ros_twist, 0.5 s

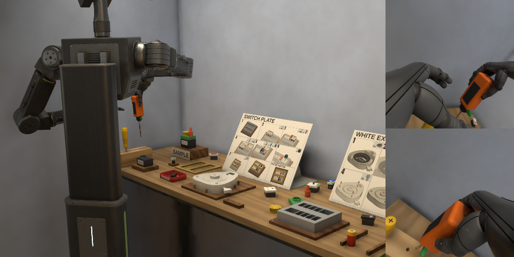R 614 65 308, -4 2 -100, 64 77 -1, 36, tips 13 17 105, 17 67 107, 3 66 105, -11 65 102, -23 66 92. L 483 118 310, 68 -69 -25, -72 -69 -7, 70, tips 13 2 105, 20 -81 106, 6 -81 105, -8 -33 55, -18 -33 50. Base. Camera -1753 -750 669, 96 21 -20, 21 -98 -3

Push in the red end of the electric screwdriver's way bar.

right_twist: {linear: {x: 0.002, y: 0.000, z: -0.070}, angular: {x: 0.00, y: 0.00, z: 0.01}}
right_gripper: {position: 0.021}
right_thumb: {thumb_x: 0.000, thumb_y: 0.000, thumb_z: 0.000}
right_index: {index_x: 0.000, index_y: 0.000, index_z: 0.000}
right_middle: {middle_x: 0.000, middle_y: 0.000, middle_z: 0.000}
right_ring: {ring_x: 0.000, ring_y: 0.000, ring_z: 0.000}
right_little: {little_x: 0.000, little_y: 0.000, little_z: 0.000}
left_twist: {linear: {x: 0.000, y: 0.000, z: 0.000}, angular: {x: 0.00, y: 0.00, z: 0.00}}
left_gripper: {position: 0.070}
left_thumb: {thumb_x: 0.000, thumb_y: 0.000, thumb_z: 0.000}
left_index: {index_x: 0.000, index_y: 0.000, index_z: 0.000}
left_middle: {middle_x: 0.000, middle_y: 0.000, middle_z: 0.000}
left_ring: {ring_x: 0.000, ring_y: 0.000, ring_z: 0.000}
left_little: {little_x: 0.000, little_y: 0.000, little_z: 0.000}
cmd_vel: {linear: {x: 0.000, y: 0.000}, angular: {z: 0.000}}
